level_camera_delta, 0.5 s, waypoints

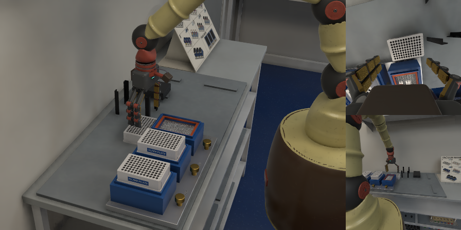R -66 788 1238, 1 100 -1, 46 1 89, 132. Base. Camera 1752, 2 53 85, 100 -3 0

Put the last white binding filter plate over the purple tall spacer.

R492553518501483501500 B500500500
